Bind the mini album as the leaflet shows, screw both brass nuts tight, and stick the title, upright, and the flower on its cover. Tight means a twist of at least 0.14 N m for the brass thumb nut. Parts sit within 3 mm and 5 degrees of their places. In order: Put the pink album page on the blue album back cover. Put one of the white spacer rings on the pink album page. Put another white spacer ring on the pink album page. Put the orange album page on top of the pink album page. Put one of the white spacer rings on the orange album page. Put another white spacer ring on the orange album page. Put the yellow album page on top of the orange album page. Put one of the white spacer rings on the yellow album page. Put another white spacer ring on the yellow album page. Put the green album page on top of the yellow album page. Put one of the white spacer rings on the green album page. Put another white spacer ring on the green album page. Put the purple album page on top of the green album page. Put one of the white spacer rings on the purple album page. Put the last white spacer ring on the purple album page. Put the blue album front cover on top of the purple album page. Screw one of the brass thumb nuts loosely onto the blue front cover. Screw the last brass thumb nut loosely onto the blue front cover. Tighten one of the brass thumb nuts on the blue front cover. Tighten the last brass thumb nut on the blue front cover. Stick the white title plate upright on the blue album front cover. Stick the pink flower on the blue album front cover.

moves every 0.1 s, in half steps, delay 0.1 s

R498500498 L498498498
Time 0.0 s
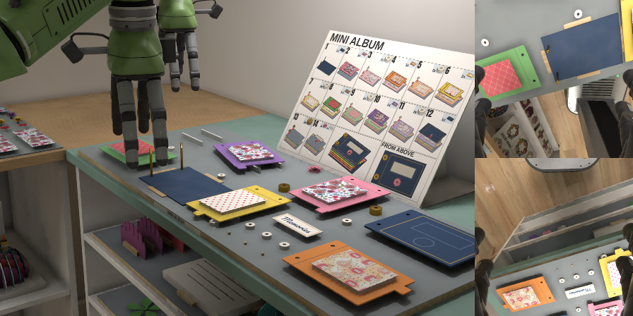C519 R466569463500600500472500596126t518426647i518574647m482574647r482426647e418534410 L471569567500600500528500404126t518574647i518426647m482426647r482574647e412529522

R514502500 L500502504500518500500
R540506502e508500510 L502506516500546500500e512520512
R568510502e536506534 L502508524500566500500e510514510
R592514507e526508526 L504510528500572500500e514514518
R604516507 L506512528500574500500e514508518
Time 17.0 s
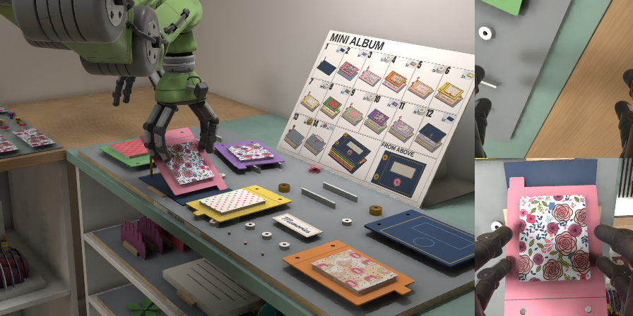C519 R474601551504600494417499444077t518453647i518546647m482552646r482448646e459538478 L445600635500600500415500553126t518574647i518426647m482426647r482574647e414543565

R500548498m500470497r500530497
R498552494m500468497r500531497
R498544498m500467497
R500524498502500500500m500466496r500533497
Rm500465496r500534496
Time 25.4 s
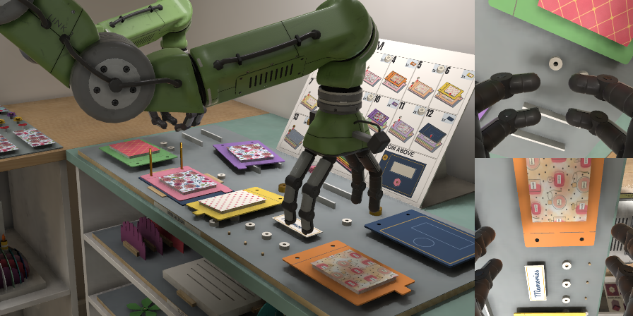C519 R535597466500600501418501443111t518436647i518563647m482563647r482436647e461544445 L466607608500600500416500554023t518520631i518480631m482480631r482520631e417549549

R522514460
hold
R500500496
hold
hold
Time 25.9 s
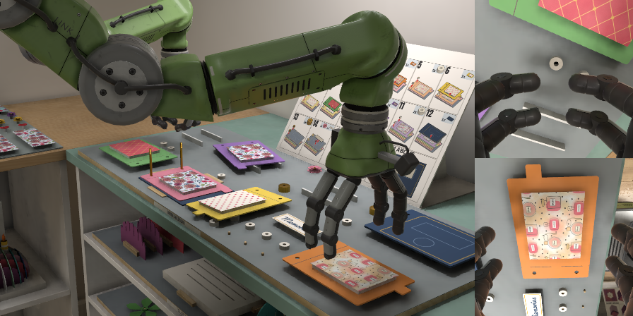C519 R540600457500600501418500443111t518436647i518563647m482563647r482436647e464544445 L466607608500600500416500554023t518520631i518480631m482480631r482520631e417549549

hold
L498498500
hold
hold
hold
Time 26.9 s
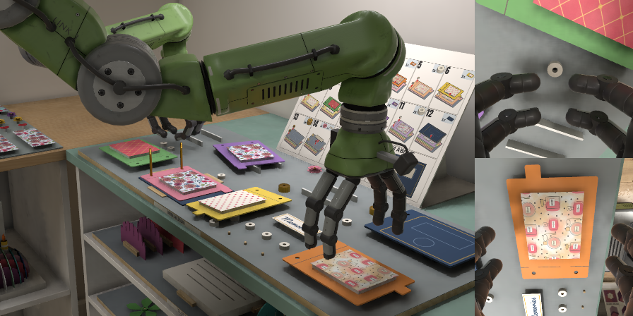C519 R540600457500600500418500443111t518436647i518563647m482563647r482436647e464544445 L466614609500600500416500554023t518520631i518480631m482480631r482520631e417550549

L498526498
L498514498
hold
hold
Lt500497500i500503500m500503500r500497500
Lt500495500i500505500m500505500r500495500
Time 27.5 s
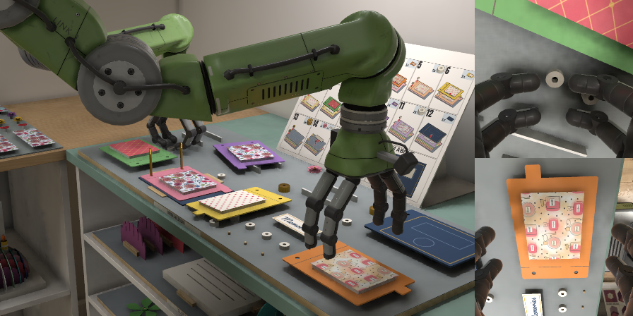C519 R540600457500600500418500443111t518436647i518563647m482563647r482436647e464544445 L466618609500600500416500554023t518520631i518480631m482481631r482520631e417551549

Lt500495500r500495500
Lt500496500i500505500m500505500r500495500
Lt500497500i500505500m500505500r500495500
Lt500497500i500505500m500505500r500495500
Lt500497500i500505500m500505500r500495500
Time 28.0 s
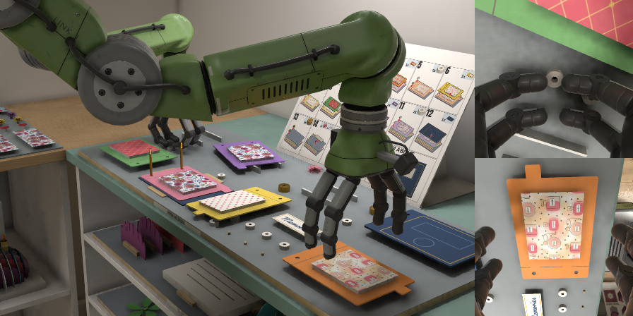C519 R540600457500600500418500443111t518436647i518563647m482563647r482436647e464544445 L466618609500600500416500554011t518513631i518487631m482487631r482513631e417551549

L498500500t500502500i500500499m500505500r500495500
Li500500499m500505500r500495500
Lm500505500r500495500
Lt500496498i500504498m500502498r500498498
Lt500493497i500508497m500505496r500495496
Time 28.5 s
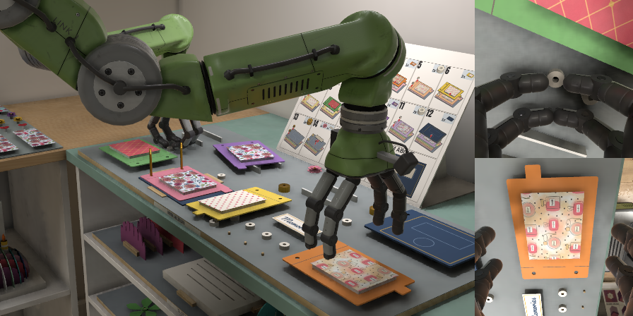C519 R540600457500600500418500443111t518436647i518563647m482563647r482436647e464544445 L466618609500600500416500554012t518515631i518488631m482493631r482507631e417551549

Lt500497500i500502500m500503499r500497499
L498496498t500498499i500503499m500503499r500496499
L498490498t500496497i500506496m500506497r500494497
L500478498t500495497i500507496m500508496r500492496
L500464500
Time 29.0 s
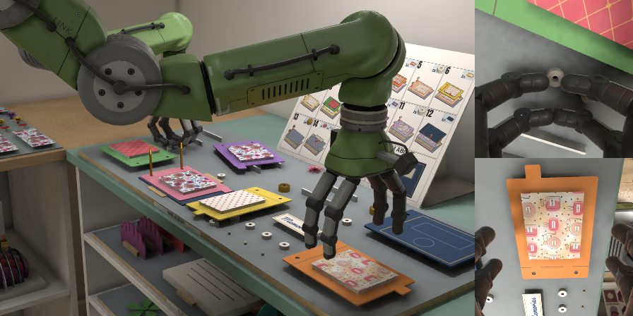C519 R540600457500600500418500443111t518436647i518563647m482563647r482436647e464544445 L465617609500600500416500554009t518513631i518488631m482494630r482506631e417551549

L498454500
L498438498
L500426492
L508430472
L514446448500500500500
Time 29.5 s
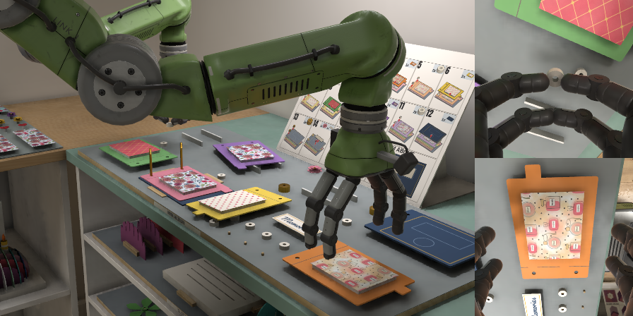C519 R540600457500600500418500443111t518436647i518563647m482563647r482436647e464544445 L466602608500600501416500554009t518513631i518488631m482494631r482506631e416548549

L521472424
L527488408
L529498400e488508458
L527500404e488508462
L523502420e490506472
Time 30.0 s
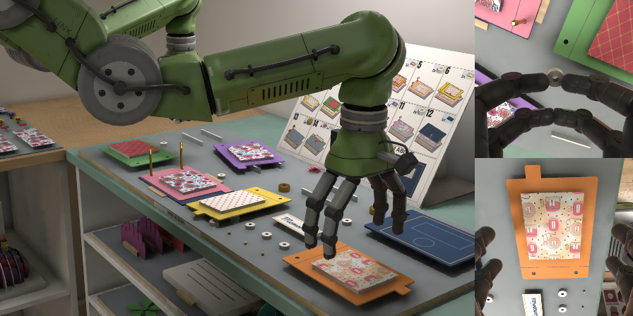C519 R540600457500600500418500443111t518436647i518563647m482563647r482436647e464544445 L472596586500600501416499554009t518513631i518488631m482494631r482506631e413548539

L516502438
L508502464
hold
hold
hold
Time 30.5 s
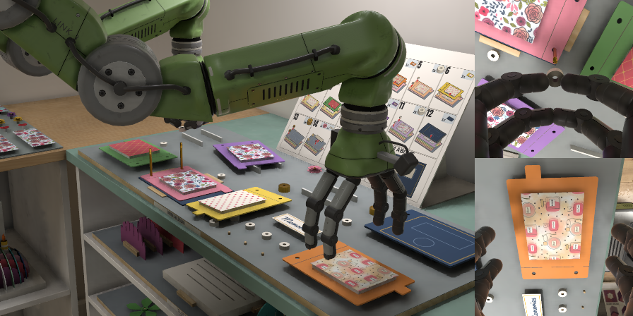C519 R540600457500600500418500443111t518436647i518563647m482563647r482436647e464544445 L475597575500600501416500554009t518513631i518488631m482494631r482506631e411549534

hold
L496510494
L494520490
L494524492
L496520496
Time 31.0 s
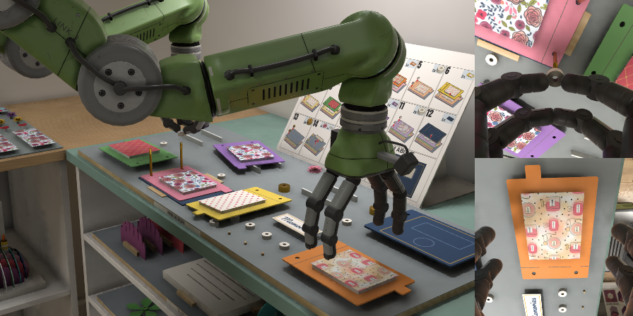C519 R540600457500600500418500443111t518436647i518563647m482563647r482436647e464544445 L475600574500600500416500554009t518513631i518488631m482494631r482506631e411549533

L498516500
L498514500
L498514500
L498512498
L498508498
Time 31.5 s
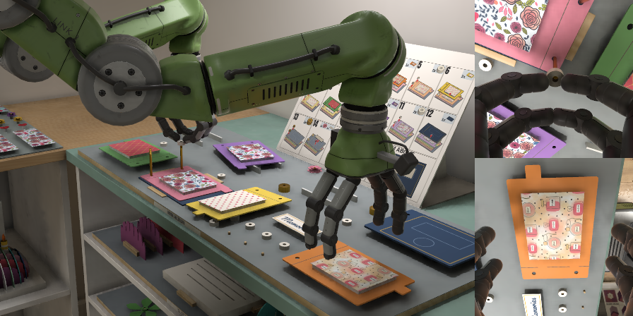C519 R540600457500600500418500443111t518436647i518563647m482563647r482436647e464544445 L475604574500600500416500554009t518513631i518488631m482494631r482506631e410551533

hold
hold
hold
L498516500
L498532500
L496544500
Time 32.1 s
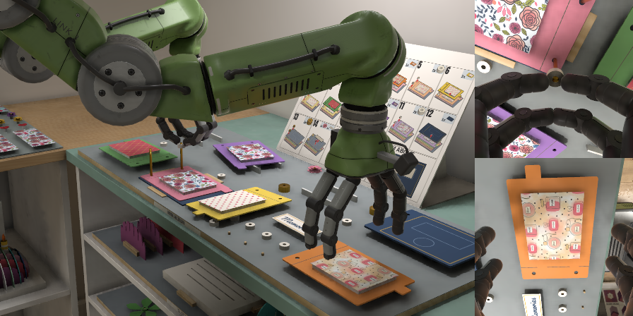C519 R540600457500600500418500443111t518436647i518563647m482563647r482436647e464544445 L475606574500600500416500554009t518513631i518488631m482494631r482506631e410551533

L498544500
L498536498
L498524498
L498512498
L498504500
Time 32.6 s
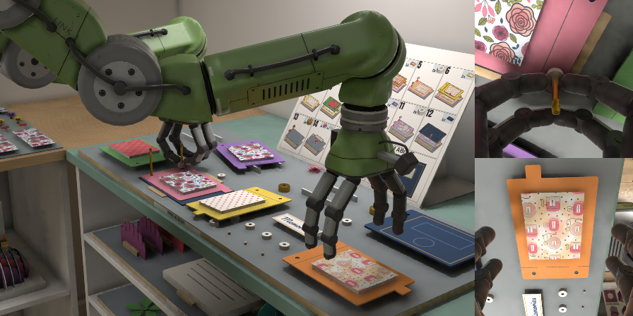C519 R540600457500600500418500443111t518436647i518563647m482563647r482436647e464544445 L475616574500600500416500554009t518513631i518488631m482494631r482506631e409554532

hold
hold
Lt500497499i500504498m500504498r500496498
Lt500501500i500501500m500501500r500499500
Li500499500m500499500r500501500
Lt500502500i500498500m500498500r500502500
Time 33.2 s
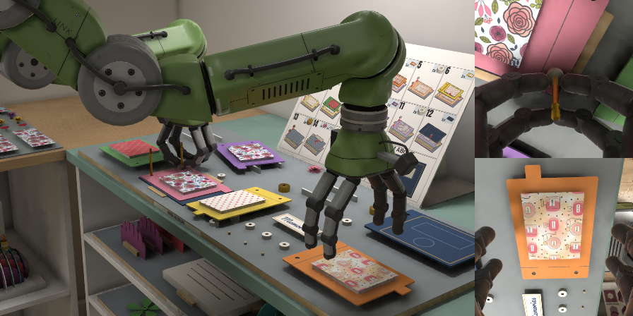C519 R540600457500600500418500443111t518436647i518563647m482563647r482436647e464544445 L474617574500600501416500554009t518513631i518488631m482494631r482506631e409554532

Lt500503500i500497500m500497499r500503499
Lt500507500i500492500m500489499r500512499
Lm500488500
Lt500503500i500495500
Lm500495500
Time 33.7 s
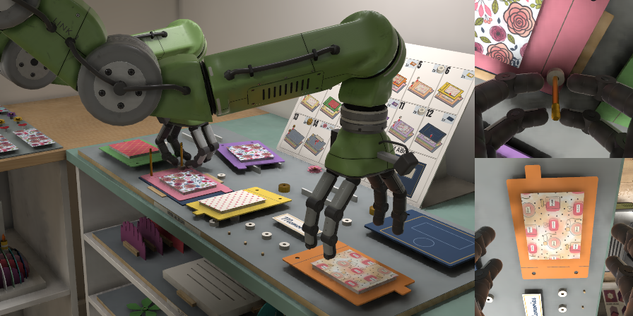C519 R540600457500600500418500443111t518436647i518563647m482563647r482436647e464544445 L474617574500600501416500554022t518519631i518482631m482485630r482515631e409554532

hold
hold
hold
L498488500
L498466500
L498444500
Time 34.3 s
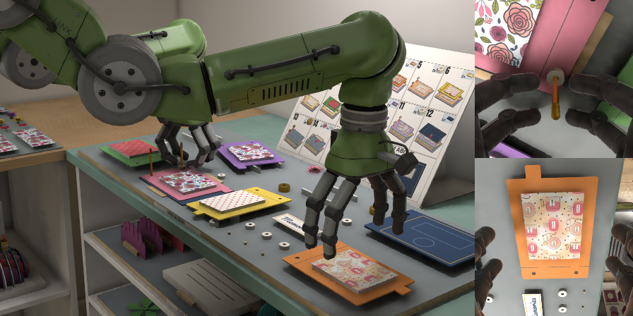C519 R540600457500600500418500443111t518436647i518563647m482563647r482436647e464544445 L474616574500600500416500554024t518520631i518480631m482480630r482519631e409554532

L498428498
L492432516500502500500
L484450546498506502500
L475470576498508502500
L471488592500510500500
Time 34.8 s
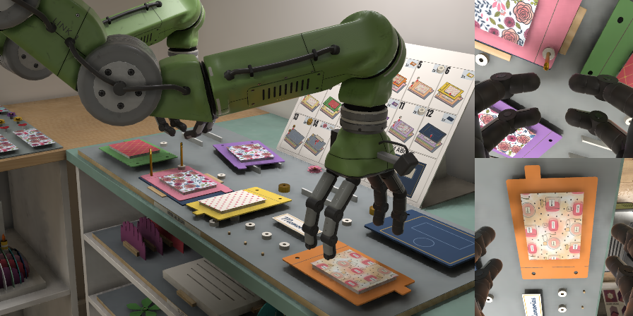C519 R540600457500600500418500443111t518436647i518563647m482563647r482436647e464544445 L473601578500600501417500555024t518520631i518480631m482480630r482519631e411550534

L467498598500510500500
L465504598500512500500
L465512596502510500500
L467524590502508500500
L473532576
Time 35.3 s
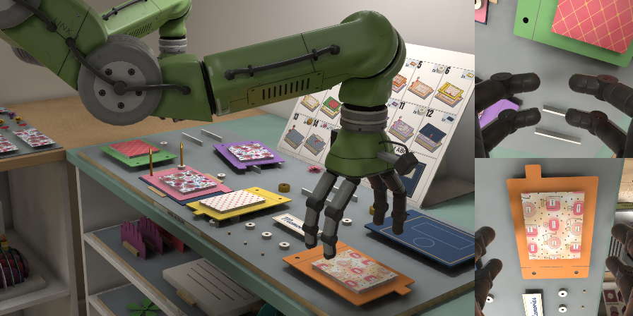C519 R540600457500600500418500443111t518436647i518563647m482563647r482436647e464544445 L465601604501600499422501563024t518520631i518480631m482480630r482519631e415548546

L480534558
L488526534504500500500
L494510514
hold
hold
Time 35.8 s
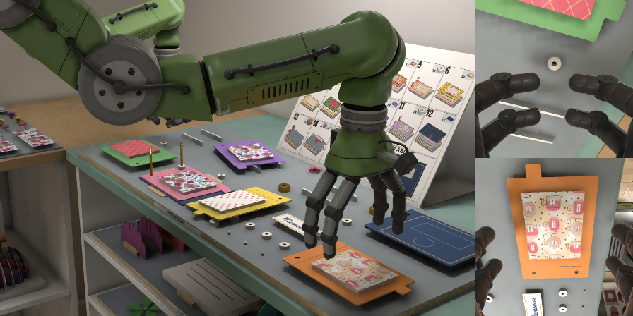C519 R540600457500600500418500443111t518436647i518563647m482563647r482436647e464544445 L461607617500600500424501565024t518520631i518480631m482480630r482519631e417548554

hold
L500500498
hold
L500502498
hold
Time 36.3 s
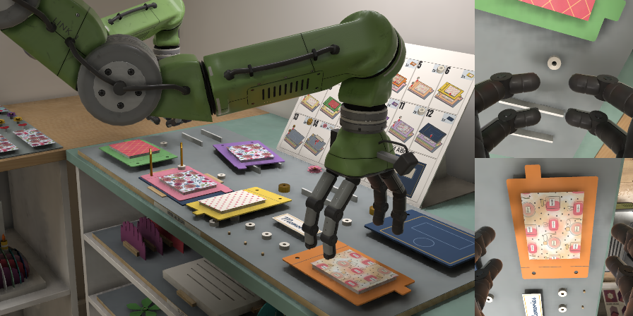C519 R540600457500600500418500443111t518436647i518563647m482563647r482436647e464544445 L461607617500600500424500565024t518520631i518480631m482480630r482519631e417548553

hold
hold
L498514500
L500532500
L500538498
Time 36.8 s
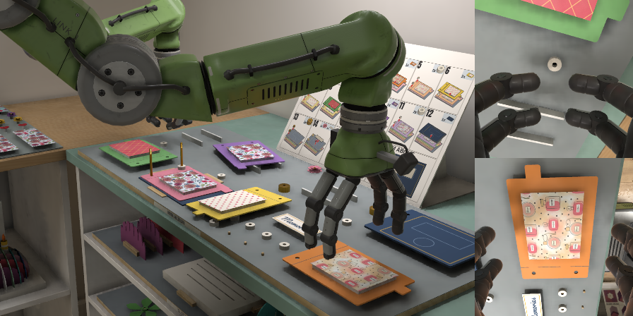C519 R540600457500600500418500443111t518436647i518563647m482563647r482436647e464544445 L461610617500600500424500565024t518520631i518480631m482480630r482519631e417548553

L498534498
L498530498
L498524498
L498512498
L498504498
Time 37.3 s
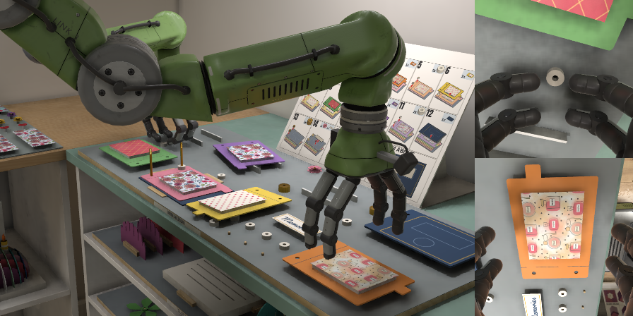C519 R540600457500600500418500443111t518436647i518563647m482563647r482436647e464544445 L461618617500600500424500565024t518520631i518480631m482480630r482519631e417550554

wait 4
L498498500
L498496500
hold
hold
hold
Lt500493500i500505500m500505500r500495500
hold
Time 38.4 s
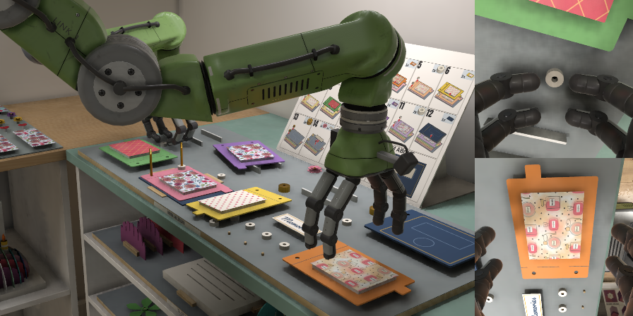C519 R540600457500600500418500443111t518436647i518563647m482563647r482436647e464544445 L461618617500600500424500565024t518520631i518480631m482480630r482519631e417550554

Li500505500m500505500r500495500
Lt500497500i500505500m500505500r500495500
Lt500498500i500505500m500505500r500495500
Lt500497500i500505500m500505500r500495500
Lt500502499i500500499m500505500r500495500
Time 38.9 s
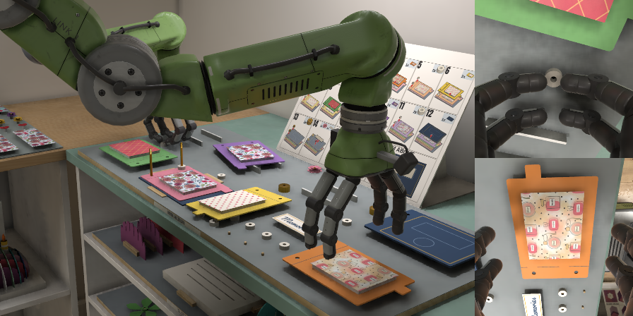C519 R540600457500600500418500443111t518436647i518563647m482563647r482436647e464544445 L461618617500600500424500565011t518513631i518486631m482487631r482512631e417550554

Li500500499m500505500r500495500
Lm500505500r500495500
Lt500499499i500501499m500501499r500499499
Lt500496499i500505498m500503498r500497498
Lt500497500i500502500m500503499r500497499
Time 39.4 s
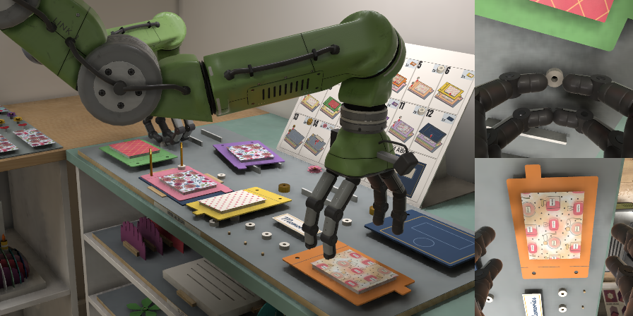C519 R540600457500600500418500443111t518436647i518563647m482563647r482436647e464544445 L461618617500600500424500565012t518514630i518487631m482493631r482507631e417550554

Lt500499500i500501500m500501500r500499500
Lt500497499i500504498m500503498r500496498
L498494498t500496497i500507496m500506496r500494496
L498484498
L498468500t500495498i500508496m500506497r500494497
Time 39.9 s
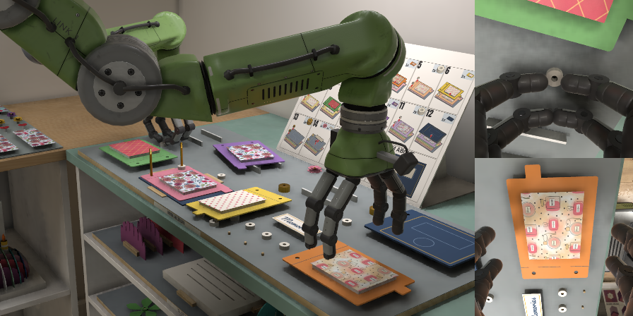C519 R540600457500600500418500443111t518436647i518563647m482563647r482436647e464544445 L461618617500600500424500565010t518513631i518487631m482493630r482506630e417550554

L500452500t500495498
L500438498e504492504
L500424494e504490502
L500426474t500495497m500507497r500494497e500494490
Re502500500 L498444442e490498468
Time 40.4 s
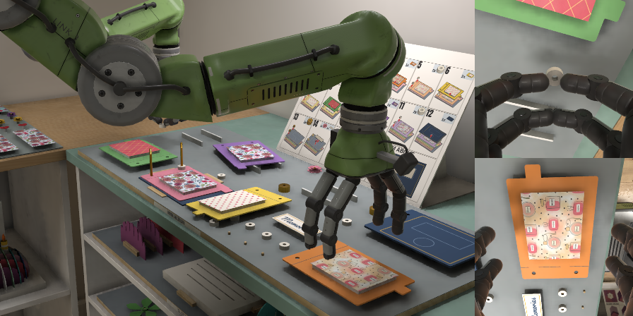C519 R540600457500600500418500443111t518436647i518563647m482563647r482436647e464544445 L461604617501600501424500565009t518513631i518488630m482494630r482505630e416548553

L499470414
L501488396i500507497m500506497
L501498388
L501500388
L501500390
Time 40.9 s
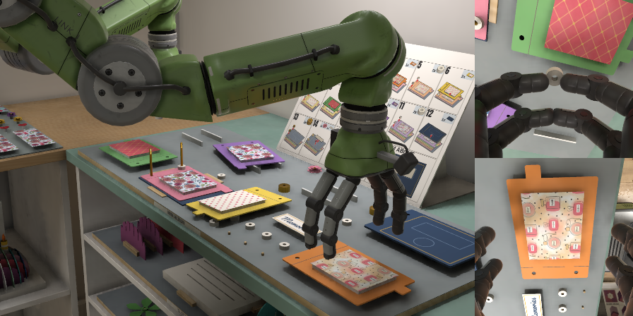C519 R540600457500600500418500443111t518436647i518563647m482563647r482436647e464544445 L461596595501600502424499564009t518512631i518488631m482494630r482506630e410550539

L501502390
L499502398
L499502414
L498500442
L500500472
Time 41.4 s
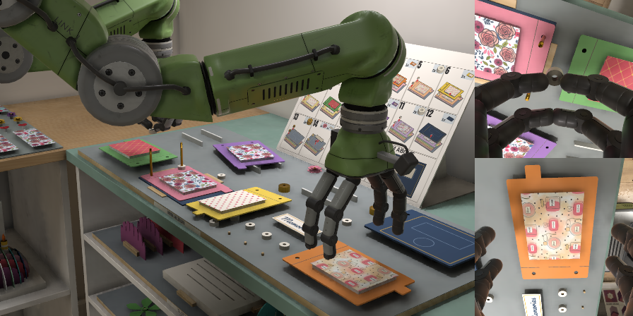C519 R540600457500600500418500443111t518436647i518563647m482563647r482436647e464544445 L461596569500600502424499565009t518512631i518488631m482494630r482506630e399550526

hold
hold
hold
hold
L494510496
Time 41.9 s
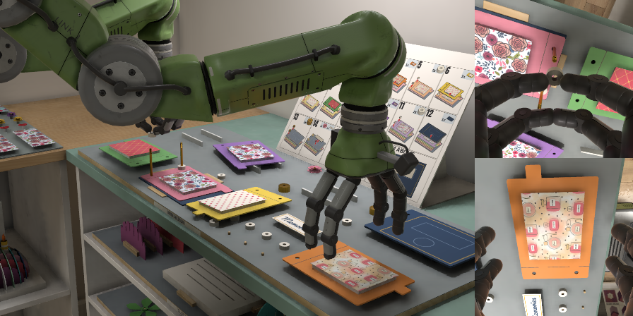C519 R540600457500600500418500443111t518436647i518563647m482563647r482436647e464544445 L462597565500600500424500565009t518512631i518488631m482494630r482506630e397550525

L492522492
L494524492
L498520496500500500500
L498518500
L498516500
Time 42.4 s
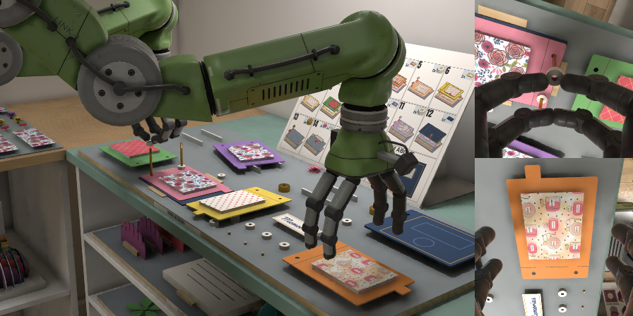C519 R540600457500600500418500443111t518436647i518563647m482563647r482436647e464544445 L461601564500600500424500565009t518512631i518488631m482494630r482506630e396551524

L498514498
L498512498
hold
hold
hold
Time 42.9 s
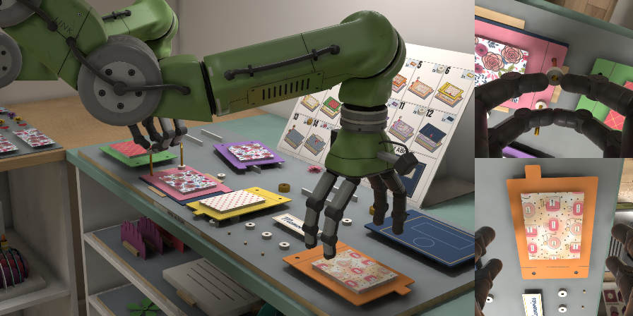C519 R540600457500600500418500443111t518436647i518563647m482563647r482436647e464544445 L461605564500600500424500565009t518512631i518488631m482494630r482506630e396552524

L498516500
L498534500
L498544500
L498542500
L498536498
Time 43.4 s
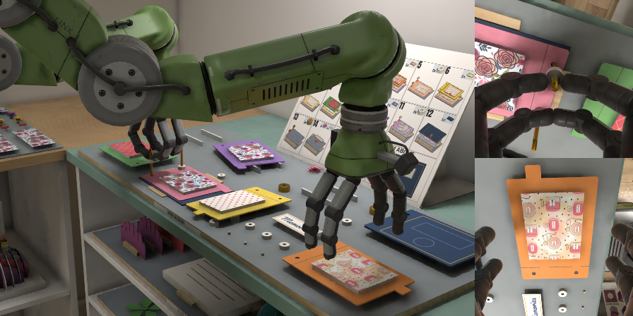C519 R540600457500600500418500443111t518436647i518563647m482563647r482436647e464544445 L461611564500600500424500565009t518512631i518488631m482494630r482506630e395553523

L498526498
L498512498
hold
hold
Lt500497498i500504498m500503498r500497498
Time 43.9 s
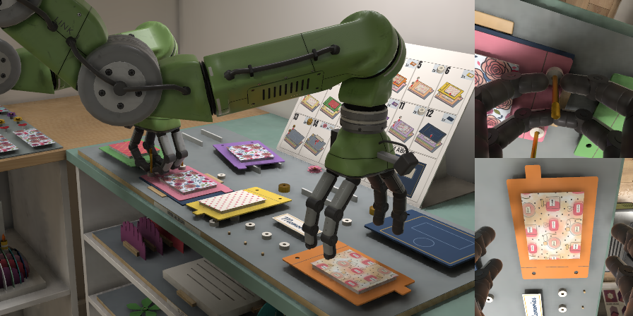C519 R540600457500600500418500443111t518436647i518563647m482563647r482436647e464544445 L461617564500600500424500565009t518512631i518488631m482494630r482506630e395555523

L498500500t500500499i500501500m500501500r500499500
Lt500501500i500499500m500499500r500501500
Lt500502500i500498500m500498500r500502500
Lt500503501i500497500m500498500r500502500
Lt500507500i500493500m500490500r500510500
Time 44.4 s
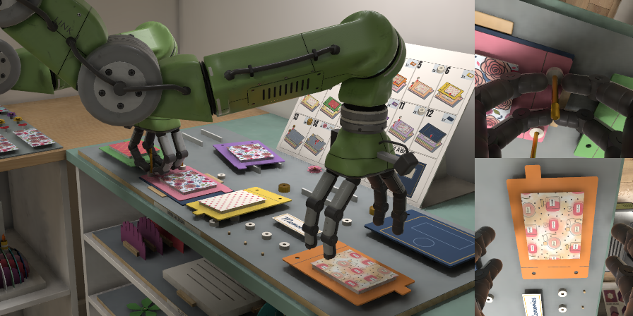C519 R540600457500600500418500443111t518436647i518563647m482563647r482436647e464544445 L461617564500600500424500565011t518514631i518487631m482492631r482507631e395555523

Li500493500m500489500r500512500
Li500496500m500490500
Lt500501500
hold
hold
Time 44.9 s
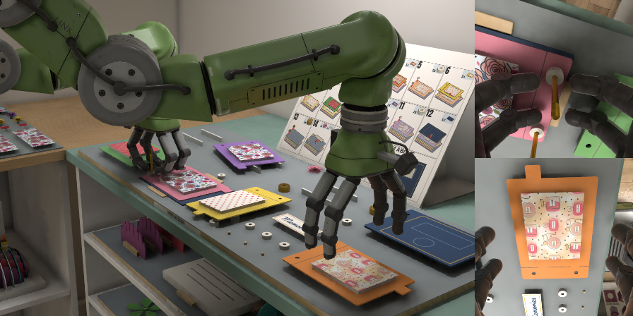C519 R540600457500600500418500443111t518436647i518563647m482563647r482436647e464544445 L461617564500600500424500565024t518520631i518481631m482481631r482519631e395555523

hold
L498486500
L498462500
L498438500
L498422502
L494430524500488500500
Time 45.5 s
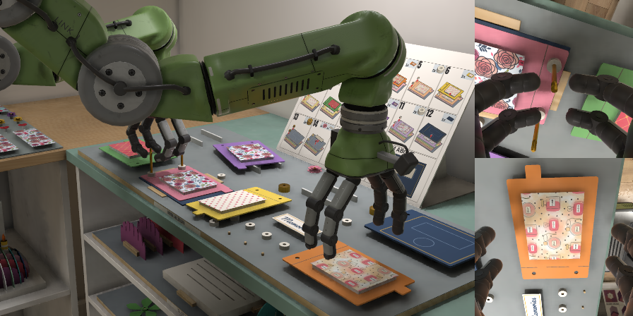C519 R540600457500600500418500443111t518436647i518563647m482563647r482436647e464544445 L461608564501600501424500565024t518520631i518481631m482481631r482520631e395553523

L486456558498466502500e526494520
L477482586498448502500
L473494602500438500500
L471498608500436500500
L471500608500436500500
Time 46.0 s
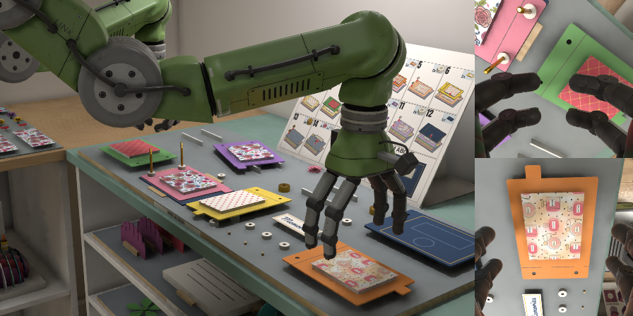C519 R540600457500600500418500443111t518436647i518563647m482563647r482436647e464545445 L456600583500600499405500531024t518520631i518481631m482481631r482520631e401551529

L471500608502436502500
L471500608502434502500
L473498608504434500500
L471500610504434500500
L473500600502440500500
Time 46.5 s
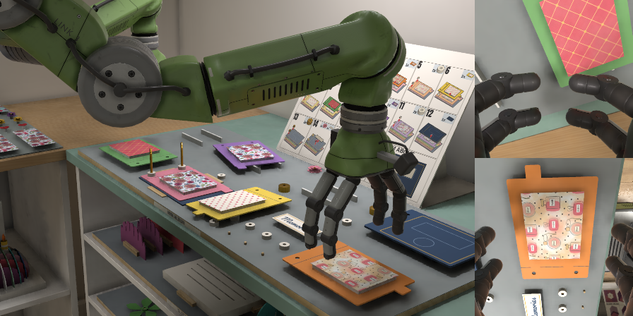C519 R540600457500600500418500443111t518436647i518563647m482563647r482436647e464545445 L449600612500600499404500472024t518520631i518481631m482481631r482520631e409547545

L477498584502450500500
L486498558504466500500
L492500526504484500500
L498498504
hold
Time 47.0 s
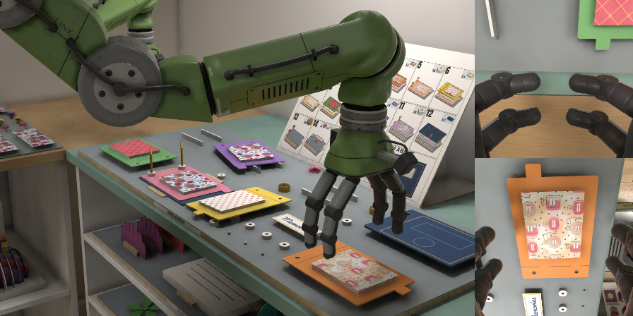C519 R540600457500600500418500443111t518436647i518563647m482563647r482436647e464545445 L445600628500600500418500443024t518520631i518481631m482481631r482520631e412542559

hold
L500500498500500500500
R500502500t500498500i500503500m500503500r500498500
R500522500t500495500i500506500m500506500r500495500
R498542498
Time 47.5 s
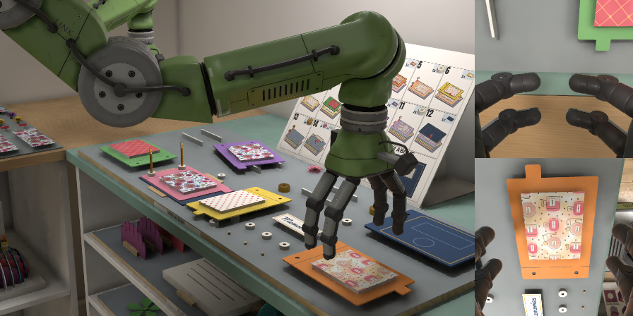C519 R540600457500600500418500443114t518435647i518565647m482564647r482435647e464545445 L446600628500600500418500443024t518520631i518481631m482481631r482520631e412542558

R498550498
R498548498
R498544498
R500534498
R498520498
